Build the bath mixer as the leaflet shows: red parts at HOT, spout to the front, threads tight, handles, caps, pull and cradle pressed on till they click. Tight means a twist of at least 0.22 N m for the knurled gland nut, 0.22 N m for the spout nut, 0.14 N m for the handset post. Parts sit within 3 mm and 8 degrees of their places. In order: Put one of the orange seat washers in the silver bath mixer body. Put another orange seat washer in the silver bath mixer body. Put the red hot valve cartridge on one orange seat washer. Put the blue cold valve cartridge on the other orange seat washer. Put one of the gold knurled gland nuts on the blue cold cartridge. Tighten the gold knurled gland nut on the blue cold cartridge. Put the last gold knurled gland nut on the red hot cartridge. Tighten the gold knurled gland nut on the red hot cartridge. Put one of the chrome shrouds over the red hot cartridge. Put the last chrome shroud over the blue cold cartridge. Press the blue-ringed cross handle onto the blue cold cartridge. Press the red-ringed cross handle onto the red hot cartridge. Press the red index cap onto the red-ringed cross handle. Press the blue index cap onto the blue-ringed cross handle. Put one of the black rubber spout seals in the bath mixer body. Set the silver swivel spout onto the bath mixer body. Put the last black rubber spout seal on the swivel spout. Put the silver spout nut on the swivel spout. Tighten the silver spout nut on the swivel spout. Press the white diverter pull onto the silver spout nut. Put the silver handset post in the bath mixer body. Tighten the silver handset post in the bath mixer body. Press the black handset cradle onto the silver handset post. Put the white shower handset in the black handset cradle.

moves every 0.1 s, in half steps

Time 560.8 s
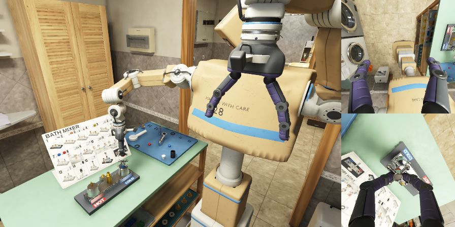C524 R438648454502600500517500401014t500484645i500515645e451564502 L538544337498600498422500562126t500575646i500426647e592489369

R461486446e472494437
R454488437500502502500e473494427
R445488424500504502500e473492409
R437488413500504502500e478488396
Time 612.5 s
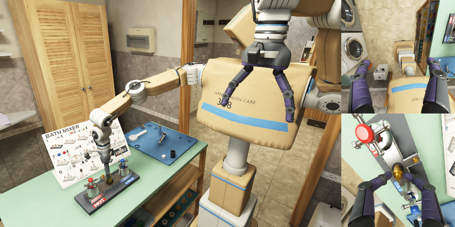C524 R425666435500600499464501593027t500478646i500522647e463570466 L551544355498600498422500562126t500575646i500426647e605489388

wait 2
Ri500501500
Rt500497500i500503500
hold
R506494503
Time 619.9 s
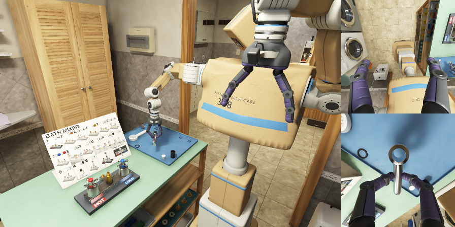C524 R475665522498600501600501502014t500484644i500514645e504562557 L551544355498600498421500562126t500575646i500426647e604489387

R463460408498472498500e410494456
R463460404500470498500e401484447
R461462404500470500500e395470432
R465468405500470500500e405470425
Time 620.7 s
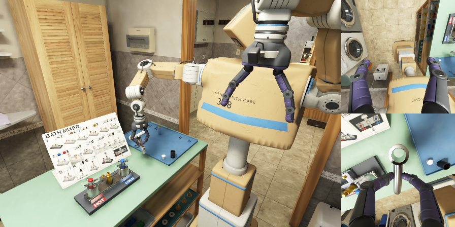C524 R458651481499600500590501544013t500484644i500514645e468555528 L551544355498600498422500562126t500575646i500426647e605489387

R464468400498470500500
R464470401498470500500
R463470406500470500500e469478405
R463474406500470502500e474478400
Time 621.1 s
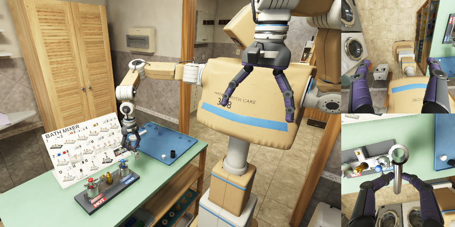C524 R450646460499600500578500563013t500484644i500514645e459551509 L551544355498600498421500562126t500575646i500426647e605489387

R462478402498470502500e482484399
R462488402498470500500e491490392
R462498400498468502500e497496390
R463510406498470502500e505508391
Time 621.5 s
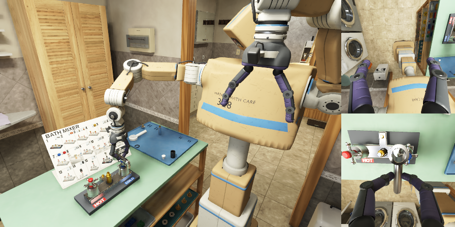C524 R441645438499600499561501579013t500484644i500514645e456549486 L551544355498600498422500562126t500575646i500426647e605489387

R466520415498472502500e514518396
R477528444500482502500t500518491i500473484e515528420 Le492506501
R491534475t500517491
R504494504500500500500t500495505i500507507
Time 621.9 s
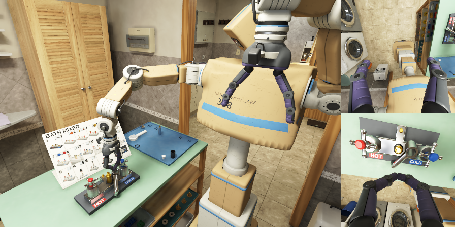C524 R437651428500600500552500585000t500493642i500503641e459553470 L551544355498600498422500562126t500575646i500426647e605489388

Ri500507506
Rt500495502i500505503
Rt500511495i500485492
Rt500522488i500470481
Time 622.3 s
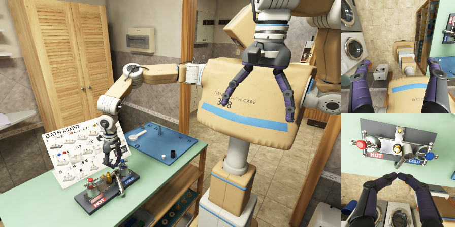C524 R437648429500600500553500585000t500492644i500504644e459552472 L551544355498600498422500562126t500575646i500426647e605489388

Rt500524487i500468478
Rt500497502i500507503
hold
Rt500497502
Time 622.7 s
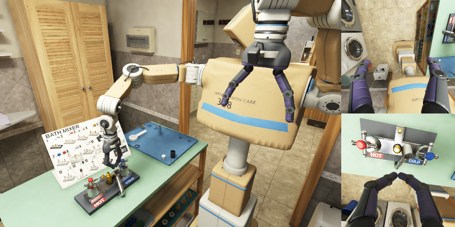C524 R437649429500600500553500585001t500490645i500508646e459552472 L551544355498600498422500562126t500575646i500426647e605489388

hold
Rt500498501i500502501
R504500500500502504500
R508504501501504508500i500502500
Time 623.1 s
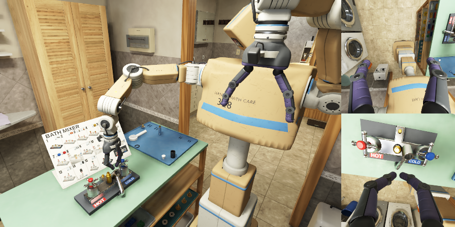C524 R437649429498600500554501584006t500488646i500511647e459552472 L551544355498600498422500562126t500575646i500426647e605489388

R512508501502506514500t500497500i500503500
R516514500504510520500t500499500i500501500
R520516498505512524500t500496500i500504500
R520516498505512526500t500499500i500501500
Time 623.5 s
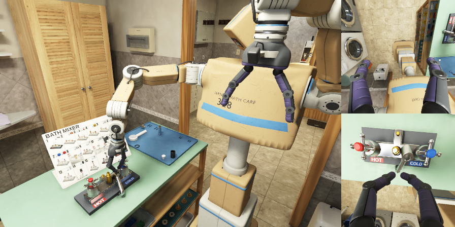C524 R440653429484599503559507580012t500485646i500513647e459553471 L551544355498600498422500562126t500575646i500426647e605489388

R520516498505512526500t500495500i500506500
R522518497505512526500t500499500i500501500
R520518498505512528500t500494500i500506500
R520520500505512528500t500498500i500501500
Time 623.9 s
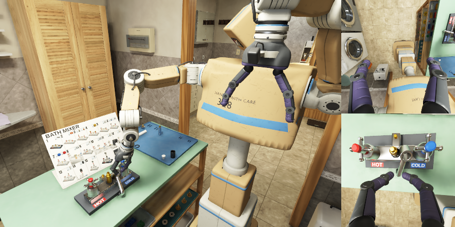C524 R443657428466593509564516575020t500481646i500517647e461557464 L551544355498600498422500562126t500575646i500426647e605489388

R520520500505512526500t500494500i500507500
R518518500505512526500t500499500i500502500
R518516500505512526500t500494500i500507500
R520518500505512526500t500499500i500501500
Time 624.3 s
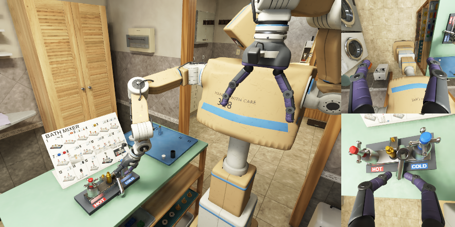C524 R446662428450585516567526570030t500476647i500523647e467564454 L551544355498600498422500562126t500575646i500426647e605489388

R518518500505510526500t500495500i500506500
R514516500505510524500t500500499i500501500
R504518502502508516500t500496500i500504500
R495524505501502508500 L504498502
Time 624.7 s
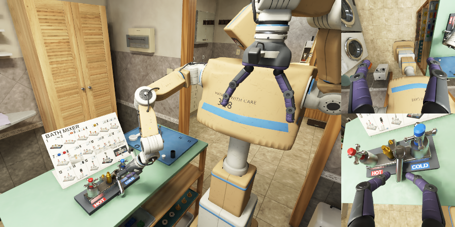C524 R447666428440577522567533566036t500473646i500526647e474572445 L551544355498600498422500562126t500575646i500426647e605489388

R489524507
R491516507t500499500
R496506504
hold
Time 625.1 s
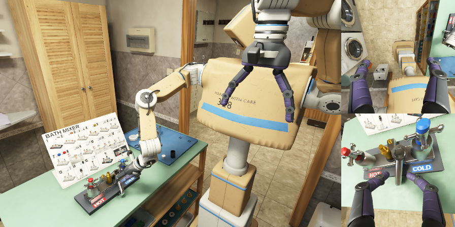C524 R445670430440577522566533567039t500472646i500527647e475575446 L551544355498600498422500562126t500575646i500426647e605489388

hold
R502498502
R496504504500502500500
R491512507502502500500
R487520508504500500500
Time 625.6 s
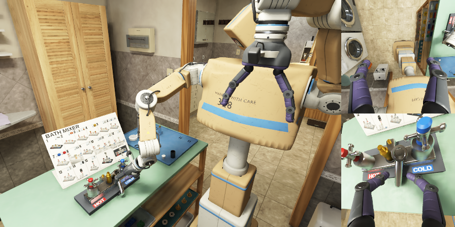C524 R443672430440577523567533566039t500472646i500527647e476576446 L551544355498600498422500562126t500575646i500426647e605489388

R483524508504500500500t500505500i500495500
R485520506t500508498i500489497
R489514507502502500500t500504500i500496500
R495506505t500510497i500487496
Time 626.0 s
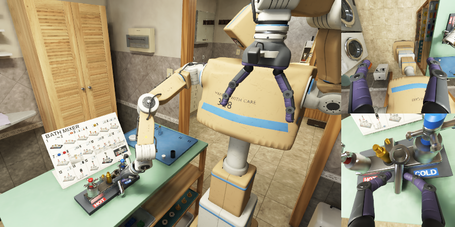C524 R439677432441576525568531567026t500478645i500520645e478580446 L551544355498600498422500562126t500575646i500426647e605489388

Rt500499500i500502501
R504496502t500498501
Rt500502500i500498500
Rt500515495i500479492
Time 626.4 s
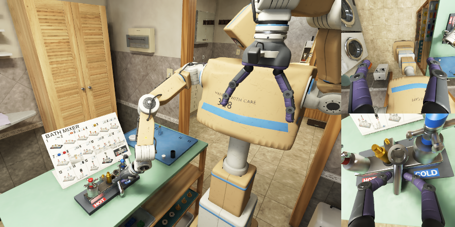C524 R439677432441576525568531567024t500479646i500520646e478580446 L551544355498600498422500562126t500575646i500426647e605489388

Rt500525489i500465482
Rt500501500i500498500
R504496502t500511496i500484494
Rt500522490i500470484
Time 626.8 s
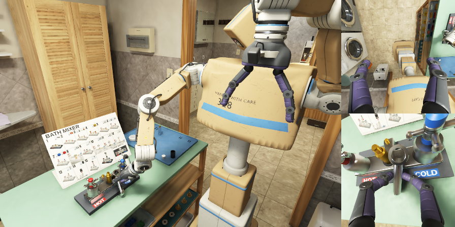C524 R439677432441576525568531567016t500482645i500515645e478580446 L551544355498600498422500562126t500575646i500426647e605489388

Rt500526487i500465479
Rt500526487i500464479
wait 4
R502498504
hold
hold
R510486499
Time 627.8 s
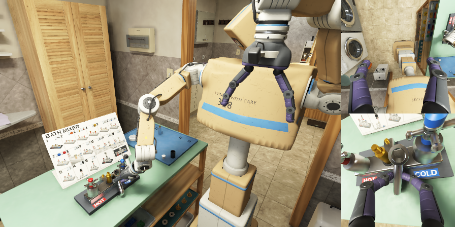C524 R439677432441576525568531567014t500484645i500514645e478580446 L551544355498600498422500562126t500575646i500426647e605489388

R516474496
R515466492500498496500
R513464492497496492500
R511466493496496486500
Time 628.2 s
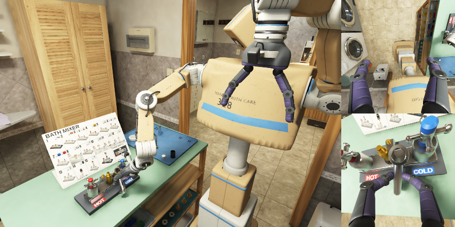C524 R442672430443578523568529568014t500484645i500514645e475575447 L551544355498600498422500562126t500575646i500426647e605489388

R507468495496494482500
R507470493494494481500
R505470493493494479500
R505468493493494479500
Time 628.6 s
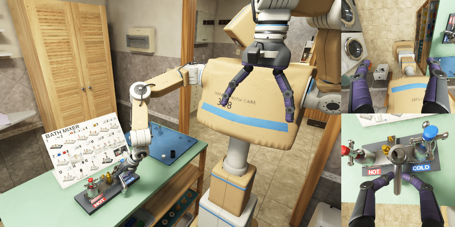C524 R443667429453587518568522570014t500484645i500514645e468567453 L551544355498600498422500562126t500575646i500426647e605489388

R505470495494494481500
R504472496494494481500
R498472496494494481500
R494474499493494479500
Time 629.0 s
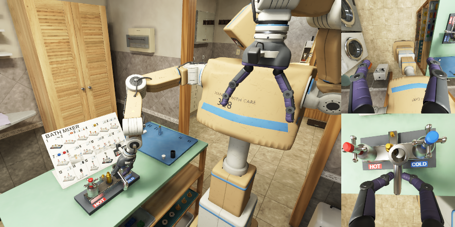C524 R443661428466593512568516572014t500484645i500514645e463561460 L551544355498600498422500562126t500575646i500426647e605489388

R492476499493494479500
R490476497494494481500
R490478499494494481500
R490476499494494481500
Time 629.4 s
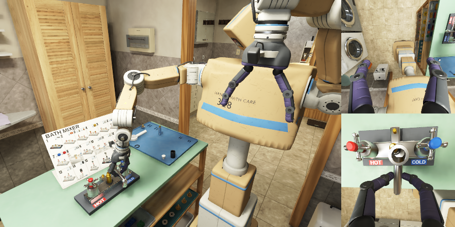C524 R441658427480598506566509575014t500484645i500514645e460558466 L551544355498600498422500562126t500575646i500426647e605489388

R490474499494494481500
R490476499494494481500
R490478499494494481500
R488486501494496485500
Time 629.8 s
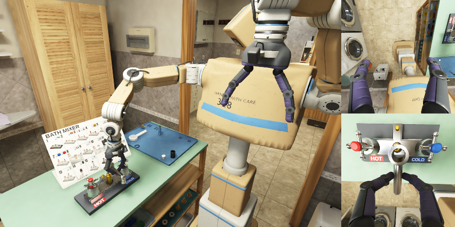C524 R439654426495600501563503577014t500484645i500514645e459556469 L551544355498600498422500562126t500575646i500426647e605489388

R485494506497496490500
R485500508
R491500505
R496498504
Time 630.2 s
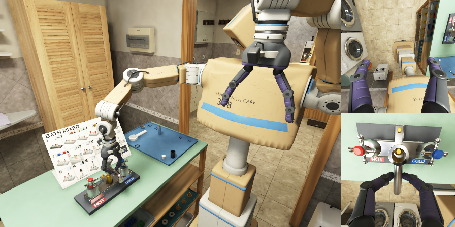C524 R435654427499600500562501578014t500484645i500514645e460556468 L551544355498600498422500562126t500575646i500426647e605489388

hold
hold
hold
hold
R504498502498496500500
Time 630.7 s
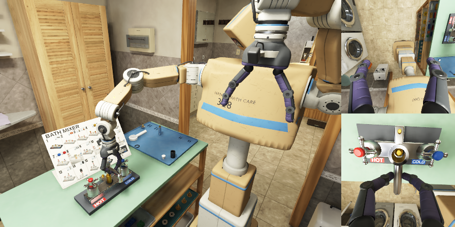C524 R435654428499600500562501578014t500484645i500514645e460556468 L551544355498600498422500562126t500575646i500426647e605489388

R506500503496494500500
R507500507496492498500
R507500507494490499500
R507502505494488499500
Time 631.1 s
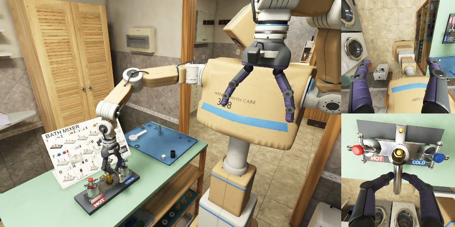C524 R435655428500600496557503582014t500484645i500514645e459557471 L551544355498600498422500562126t500575646i500426647e605489388

R507502505496488500500
R506506503498494500500
R504510504
R504506502
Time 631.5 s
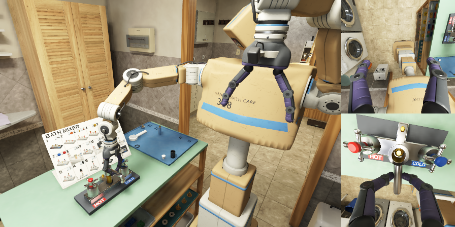C524 R436658429500600495553505585014t500484645i500514645e458558473 L551544355498600498422500562126t500575646i500426647e605489388

hold
hold
hold
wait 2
R504496500
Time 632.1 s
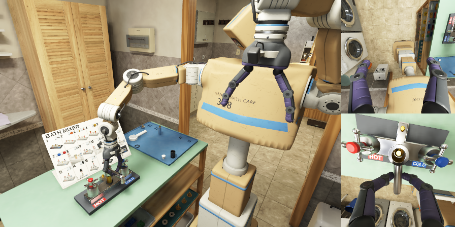C524 R436658429500600494553505585014t500484645i500514645e459558473 L551544355498600498422500562126t500575646i500426647e605489388

R504500500
R504504502
R504506502
R504506502
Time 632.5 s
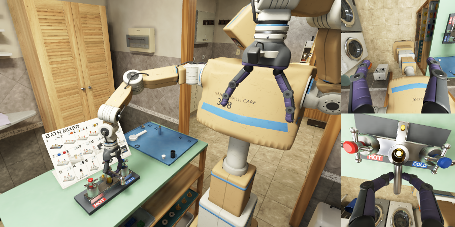C524 R436660429500600494553505585014t500484645i500514645e459559472 L551544355498600498422500562126t500575646i500426647e605489388

R504506502
R504506500
R504504500
R504504502
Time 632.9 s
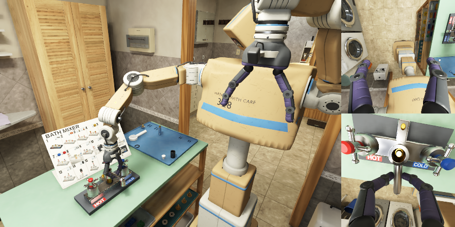C524 R436662429500600494553505585014t500484645i500514645e459561471 L551544355498600498422500562126t500575646i500426647e605489388

R504506502
R504506502
R502506502
R502506502
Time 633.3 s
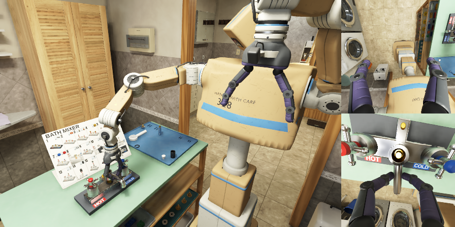C524 R436665429500600495553504585014t500484645i500514645e460562471 L551544355498600498422500562126t500575646i500426647e605489388

R504506502
R504506502
R504506502
R502506502
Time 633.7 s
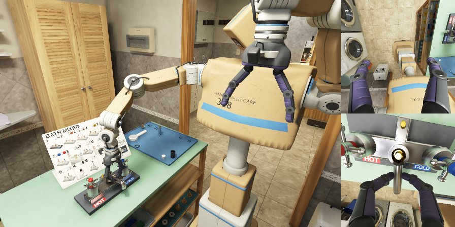C524 R436667429500600494553505585014t500484645i500514645e460564470 L551544355498600498422500562126t500575646i500426647e605489388

R502506502
R502504500
R504504500
R504506502
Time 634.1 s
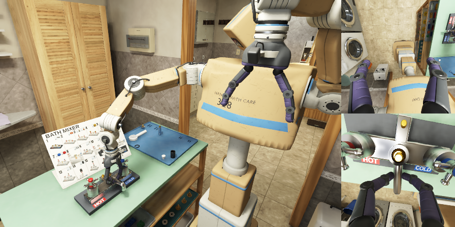C524 R436670429500600495553504585014t500484645i500514645e461566469 L551544355498600498422500562126t500575646i500426647e605489388

R504504502
hold
hold
Rt500520491i500472485
Rt500507497i500490496
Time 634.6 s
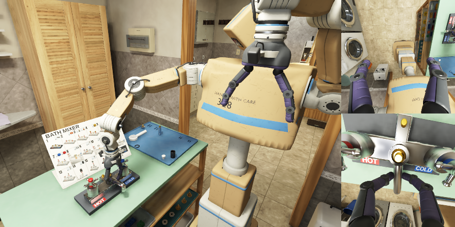C524 R436670429500600494553505585014t500484645i500514645e461566469 L551544355498600498422500562126t500575646i500426647e605489388

R504496502t500499500i500501500
Rt500497500i500503500
Rt500495500i500504500
Rt500494500i500507500
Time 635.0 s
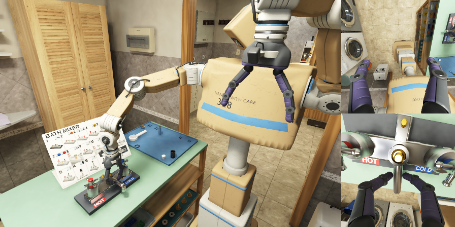C524 R436670429500600494553505585023t500479645i500518645e461566469 L551544355498600498422500562126t500575646i500426647e605489388

Rt500495501i500506501
hold
Ri500502501
hold
R504492500
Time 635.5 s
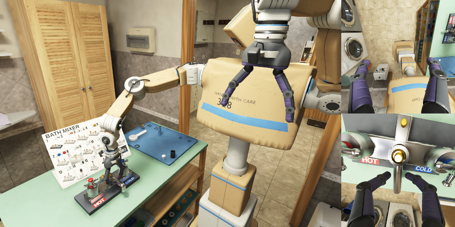C524 R436670429500600494553505585032t500475646i500524646e461566469 L551544355498600498422500562126t500575646i500426647e605489388

R504478502
R507460505
R509438521500508500500
R513424543500518500500t500501500i500499500
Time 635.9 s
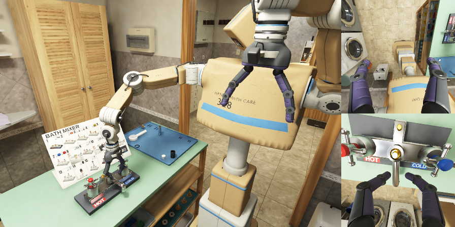C524 R437661432499600494557505582032t500475646i500524647e459561474 L551544355498600498422500562126t500575646i500426647e605489388

R518426568500532500500i500499500e484450584
R522440588502540498500i500500501
R526460598502546498500i500501500
R526480602502548498500
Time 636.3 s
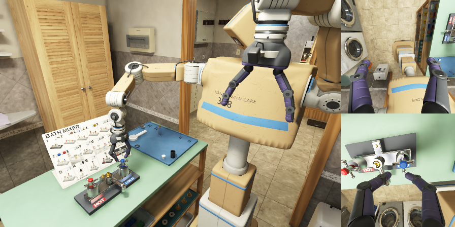C524 R441650450498600495579505562031t500476646i500524647e457553495 L551544356498600498421500562126t500575646i500426647e605488387

R524492604504550498500
R523498608504554498500
R521502610502556498500
R517506611502556500500
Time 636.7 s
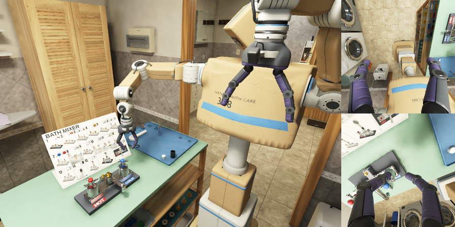C524 R444651473497600497597504526031t500476646i500524647e462554516 L551544355498600498422500562126t500575646i500426647e605488387

R517514613502556498500
R515522609502556498500i500499500
R510524606502558498500
R506524604502558500500
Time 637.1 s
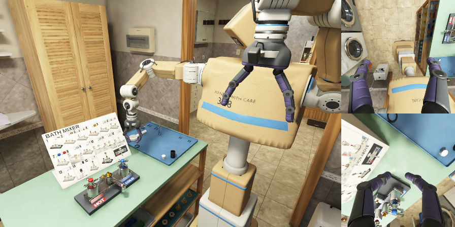C524 R446656496498600499599502483031t500476646i500523646e471554533 L551544355498600498422500562126t500575646i500426647e605488387

R502530602502558500500
R500538601502558498500e527504527
R495544597500558498500e514504514
R495550595500558500500e496500498
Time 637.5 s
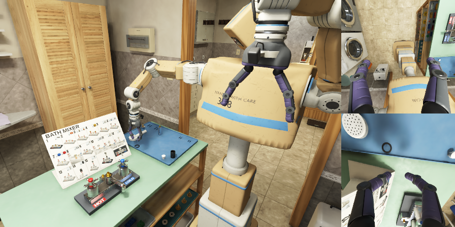C524 R445665518499600500582501443030t500476646i500523646e476554539 L551544355498600498422500562126t500575646i500426647e605488387

R492550588502556500500e482500480
R491550576502550500500e474510471
R496546549500530502500
R503540526500512502500
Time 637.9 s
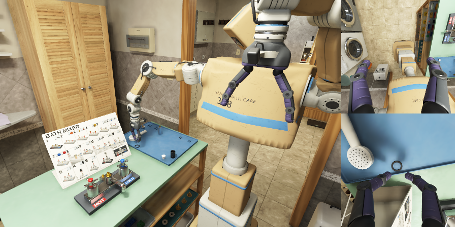C524 R443677531500600501562501422030t500476646i500523646e472556534 L551544355498600498422500562126t500575646i500426647e605488387

R503528510
R504516504
hold
R504498500
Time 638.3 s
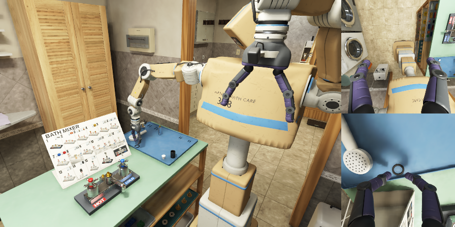C524 R443680532500600501562501421030t500476646i500523646e470559531 L551544355498600498422500562126t500575646i500426647e605488387

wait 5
R502496500
hold
hold
hold
R502508500
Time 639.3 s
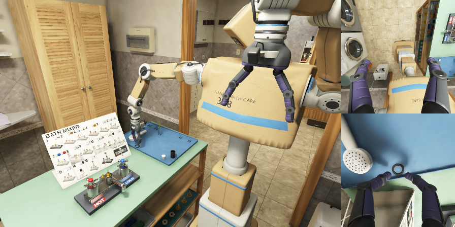C524 R443681532500600501562501421030t500476646i500523646e470559531 L551544355498600498422500562126t500575646i500426647e605488387

R502520500
R502526500
R502522500e494528483
R502512500e499520492
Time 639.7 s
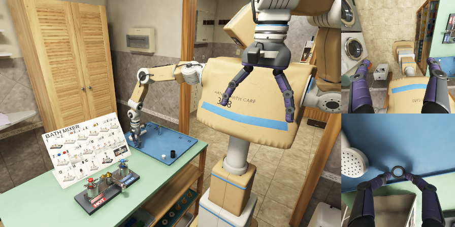C524 R443686532500600501562501421030t500476646i500523646e468564527 L551544355498600498422500562126t500575646i500426647e605488387

hold
hold
hold
R502496500
R504498502
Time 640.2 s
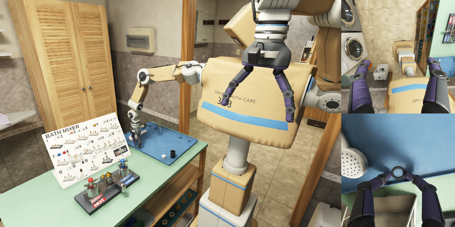C524 R443687532500600501562501421030t500476646i500523646e468565526 L551544355498600498422500562126t500575646i500426647e605488386

R506500503
R504500504
R502500502t500505500i500495500
hold
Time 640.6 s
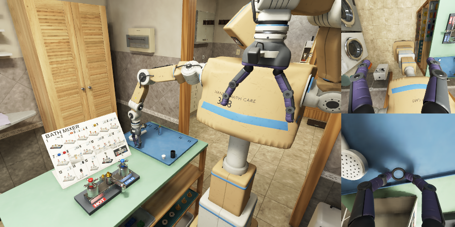C524 R443687533500600501562501421027t500479646i500522647e468565526 L551544355498600498422500562126t500575646i500426647e605488387

Rt500505500i500501500
Rt500501499i500497499
R504498500t500504498i500492497
R504500500t500504498i500490497
hold
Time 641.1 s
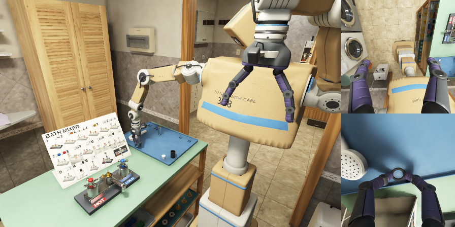C524 R443688532500600501562501421023t500481645i500520646e468565526 L551544355498600498422500562126t500575646i500426647e605488387

Rt500505499i500491498
Rt500505499i500490498
hold
Ri500491497
hold
